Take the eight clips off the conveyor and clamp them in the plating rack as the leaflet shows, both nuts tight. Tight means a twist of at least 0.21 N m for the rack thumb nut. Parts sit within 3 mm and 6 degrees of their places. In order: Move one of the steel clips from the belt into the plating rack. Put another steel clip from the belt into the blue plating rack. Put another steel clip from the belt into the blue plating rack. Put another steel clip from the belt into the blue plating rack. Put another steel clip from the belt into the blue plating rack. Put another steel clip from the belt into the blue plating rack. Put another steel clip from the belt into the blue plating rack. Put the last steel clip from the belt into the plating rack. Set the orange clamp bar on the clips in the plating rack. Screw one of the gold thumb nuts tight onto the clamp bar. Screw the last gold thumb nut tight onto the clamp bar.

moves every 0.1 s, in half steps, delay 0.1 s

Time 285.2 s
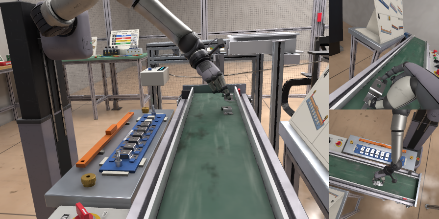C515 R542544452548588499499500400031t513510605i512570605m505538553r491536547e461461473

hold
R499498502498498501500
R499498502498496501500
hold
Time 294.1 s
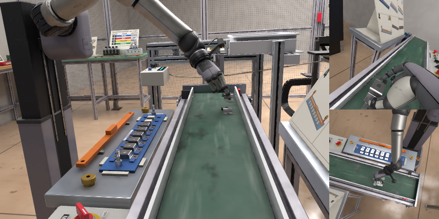C515 R542544452548588500499500400031t513510605i512570605m505538553r491536547e461461472

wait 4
R497496503500498500500
R497496503500496500500
hold
hold
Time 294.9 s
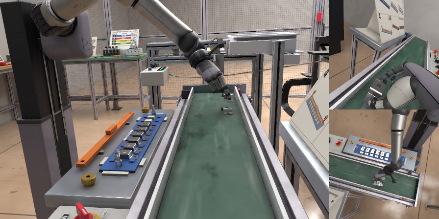C515 R542544453548588500500500400031t513510605i512570605m505538553r491536547e461461472

hold
R501496502498498499500
hold
hold
R499498504500498500500
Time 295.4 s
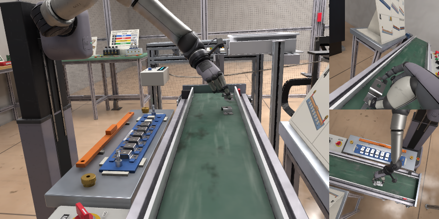C515 R542544452548588500502499400031t513510605i512570605m505538553r491536547e461461472

hold
R499498502
hold
hold
R499498502500504500500
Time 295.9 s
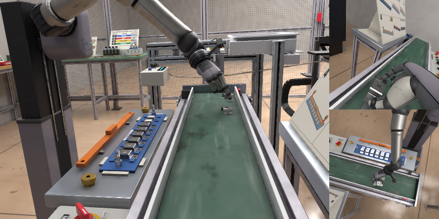C515 R542544453548588501503500400031t513510605i512570605m505538553r491536547e460461472

R499498502500506500500
hold
hold
hold
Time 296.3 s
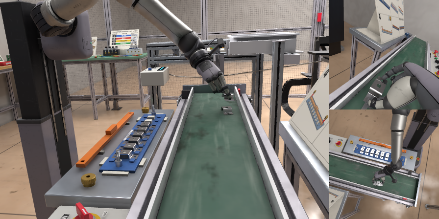C515 R542544452548588500500500400031t513510605i512570605m505538553r491536547e461461472

R497496503500502500500
hold
R499496502
hold
hold
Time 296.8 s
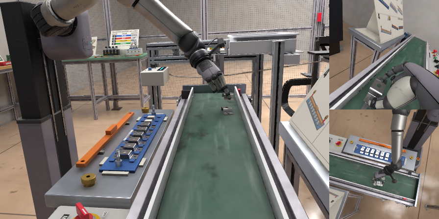C515 R542544452548588499499500400031t513510605i512570605m505538553r491536547e461461473

hold
hold
R498498501500498500500
hold
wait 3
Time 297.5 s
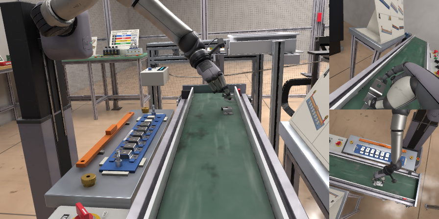C515 R542544452548588500500500400031t513510605i512570605m505538553r491536547e461461472

R497498503499502498500
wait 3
R499498504
hold
hold
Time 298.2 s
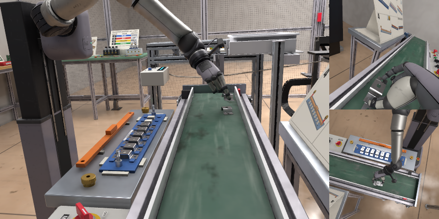C515 R542544452548587499499500400031t513510605i512570605m505538553r491536547e461461472

hold
R499496502501498502500
hold
hold
hold
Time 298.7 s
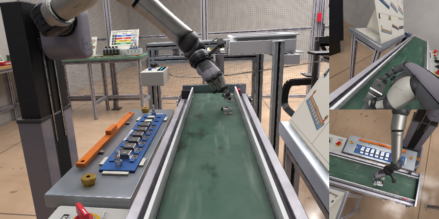C515 R542544452548588500500500400031t513510605i512570605m505538553r491536547e461461472

R499498502500498500500
R499498502499496498500
hold
hold
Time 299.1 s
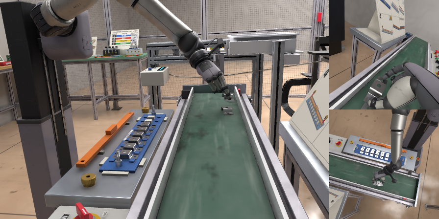C515 R542544453548588501501500400031t513510605i512570605m505538553r491536547e461461472

hold
hold
R501496502498502501500
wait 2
R499498502500502500500
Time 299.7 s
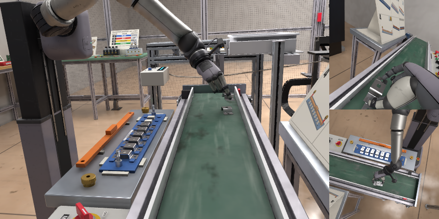C515 R542544452548588500501500400031t513510605i512570605m505538553r491536547e461461472

hold
hold
R497498503
hold
hold
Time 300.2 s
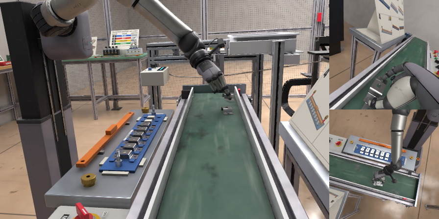C515 R542544452548588500500500400031t513510605i512570605m505538553r491536547e461462472

hold
R497496503500502500500
hold
R499498502500502500500
R499498502
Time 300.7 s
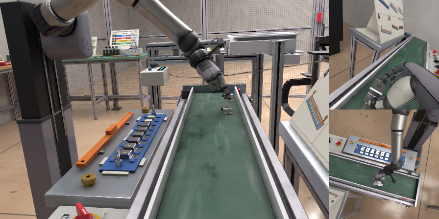C515 R542544452548588499499500400031t513510605i512570605m505538553r491536547e461461472

hold
hold
hold
R499498502500498500500
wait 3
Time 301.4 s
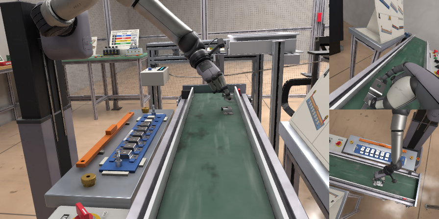C515 R542544452548588500500500400031t513510605i512570605m505538553r491536547e461461472

R499496502
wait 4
R499498502500498500500
hold
hold
hold
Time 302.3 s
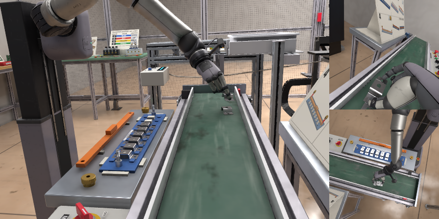C515 R542544452548588500501500400031t513510605i512570605m505538553r491536547e461461472

R499496502500502500500
hold
R499498502499502498500
hold
hold
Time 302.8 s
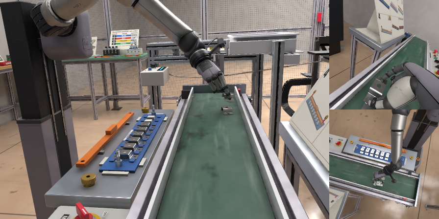C515 R542544452548588500499500400031t513510605i512570605m505538553r491536547e461461472

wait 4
R499496504
R499496504499500502500
hold
hold
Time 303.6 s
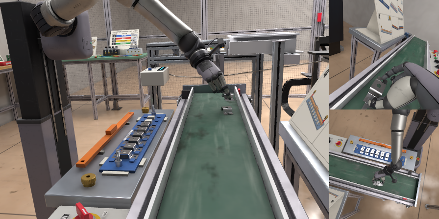C515 R542544453548588499500500400031t513510605i512570605m505538553r491536547e461461472

hold
hold
R498498501501500498500
hold
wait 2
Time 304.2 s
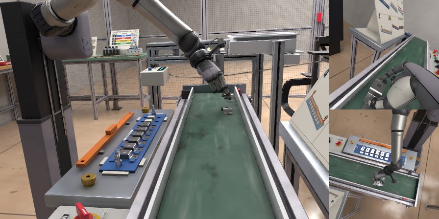C515 R542544452548588500499500400031t513510605i512570605m505538553r491536547e461462472

R497496503498502501500
hold
R497498503
hold
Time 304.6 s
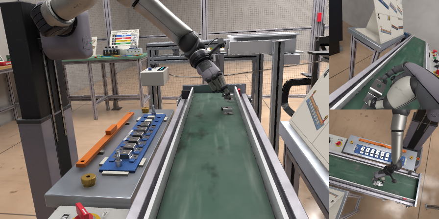C515 R542544452548588499499500400031t513510605i512570605m505538553r491536547e461461473

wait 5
R501496502500498500500
hold
hold
hold
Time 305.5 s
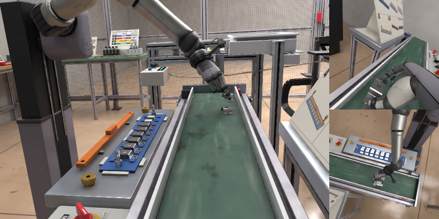C515 R542544452548588499499500400031t513510605i512570605m505538553r491536547e461462472

hold
R499498502500502500500
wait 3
R499498502499500498500
hold
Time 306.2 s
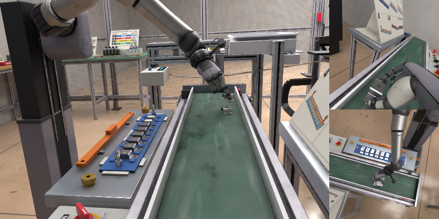C515 R542544452548588499499500400031t513510605i512570605m505538553r491536547e461462473

hold
hold
R497496503500498500500
hold
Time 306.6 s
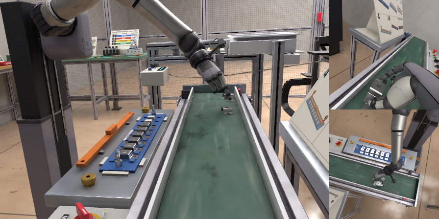C515 R542544452548588499499500400031t513510605i512570605m505538553r491536547e461462473

R497496503500498500500
hold
hold
R499498502500498500500
hold
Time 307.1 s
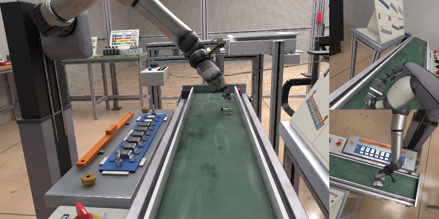C515 R542544452548588500500500400031t513510605i512570605m505538553r491536547e461461472

R499498502500498500500
hold
hold
R499498502500496500500
hold
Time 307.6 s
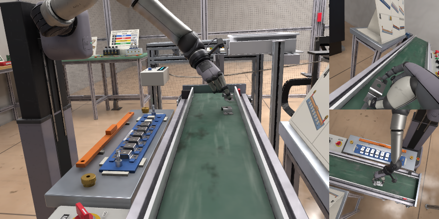C515 R542544452548588501501500400031t513510605i512570605m505538553r491536547e460461472

R499496502500496500500
hold
hold
R499498502
hold
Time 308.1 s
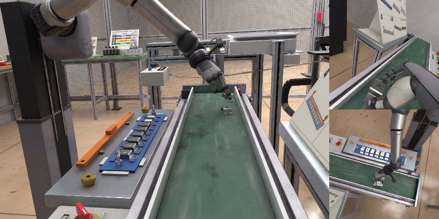C515 R542544453548588502503500400031t513510605i512570605m505538553r491536547e460461472

hold
R499494502498502501500
R499492502498506501500
R499496502
R499500502500506500500
R499502502
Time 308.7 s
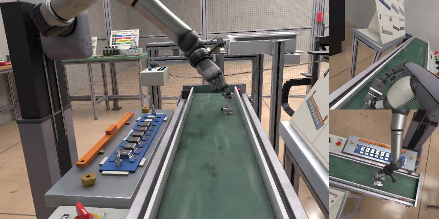C515 R542544452548588500501500400031t513510605i512570605m505538553r491536547e460461472

hold
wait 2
R497498503
hold
R497498503500498500500
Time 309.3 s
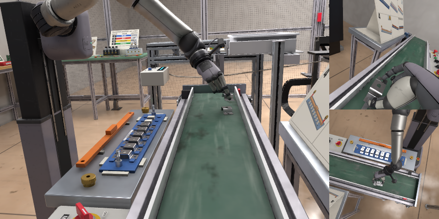C515 R542544452548588500499500400031t513510605i512570605m505538553r491536547e461462472

hold
hold
R498496501
hold
R501496502
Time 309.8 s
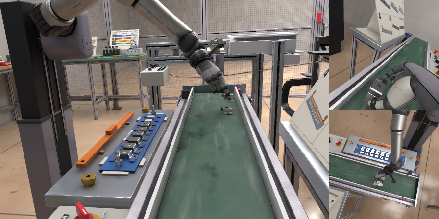C515 R542544452548588500500500400031t513510605i512570605m505538553r491536547e461461472

hold
hold
hold
R497498503499504498500
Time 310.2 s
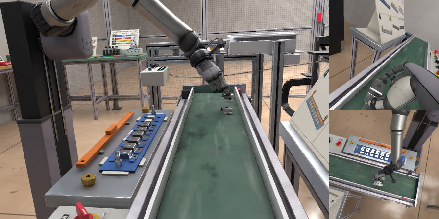C515 R542544452548588500500500400031t513510605i512570605m505538553r491536547e461461472

R497498503498506499500
hold
hold
hold
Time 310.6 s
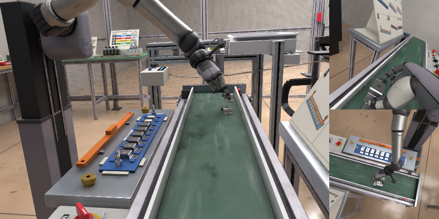C515 R542544452548588498498499400031t513510605i512570605m505538553r491536547e461462473

hold
R499498502502498499500
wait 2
R499496502
hold
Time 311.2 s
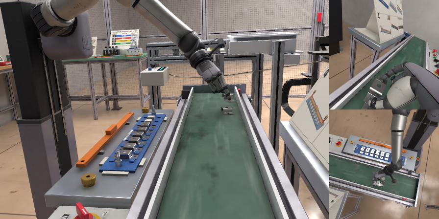C515 R542544452548588499499500400031t513510605i512570605m505538553r491536547e461462473

hold
R499498502498498501500
R499498502498496501500
hold
R499496502500496500500
hold
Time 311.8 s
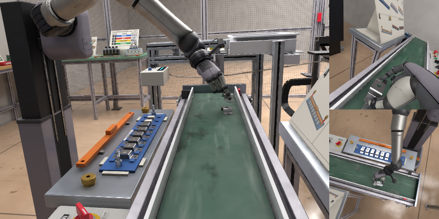C515 R542544452548588500500499400031t513510605i512570605m505538553r491536547e461461472

hold
hold
R499498502500502500500
R499498502500504500500
hold
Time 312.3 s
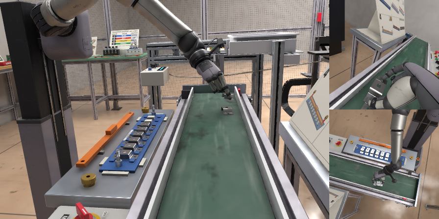C515 R542544452548588500501500400031t513510605i512570605m505538553r491536547e461461472

hold
hold
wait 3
R497498503499498498500
R497498503499496498500
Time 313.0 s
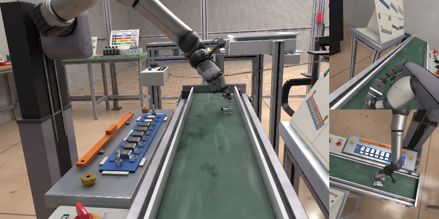C515 R542544452548588500500500400031t513510605i512570605m505538553r491536547e461462472

R497498503500496500500
hold
R499496502
hold
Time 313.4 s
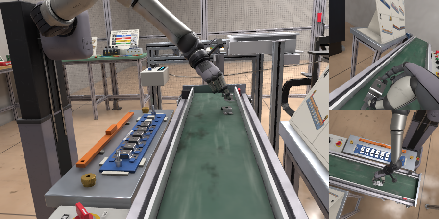C515 R542544453548588501502500400031t513510605i512570605m505538553r491536547e460461472

hold
hold
R498498501500502500500
hold
R499498502
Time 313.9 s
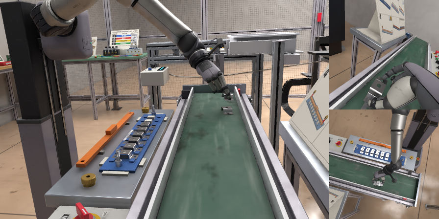C515 R542544452548588501501500400031t513510605i512570605m505538553r491536547e460461472

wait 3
R499496502
R499496502499502498500
hold
hold
